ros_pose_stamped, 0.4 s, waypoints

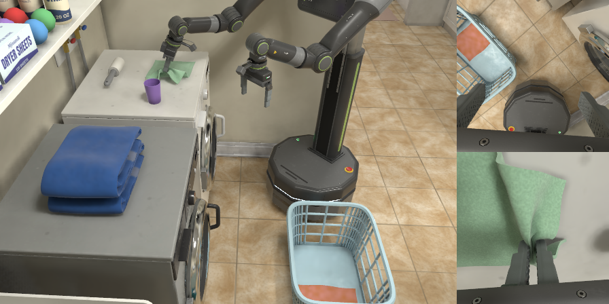R 660 -425 915, 24 -25 -94, 72 69 0, 8. L 603 82 972, 0 0 -100, 0 -100 0, 110. Camera 1517 951 1751, -51 -57 -64, -74 67 0
right_pose: {position: {x: 0.6599, y: -0.4245, z: 0.9147}, orientation: {x: 0.388, y: 0.905, z: -0.067, w: 0.161}}
right_gripper: {position: 0.0077}
left_pose: {position: {x: 0.6032, y: 0.0815, z: 0.9721}, orientation: {x: -1.000, y: -0.001, z: 0.001, w: 0.001}}
left_gripper: {position: 0.1100}

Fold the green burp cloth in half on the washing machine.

right_pose: {position: {x: 0.6123, y: -0.4733, z: 0.9396}, orientation: {x: 0.373, y: 0.917, z: -0.050, w: 0.129}}
right_gripper: {position: 0.0067}
left_pose: {position: {x: 0.6027, y: 0.0811, z: 0.9723}, orientation: {x: -1.000, y: 0.000, z: 0.000, w: 0.000}}
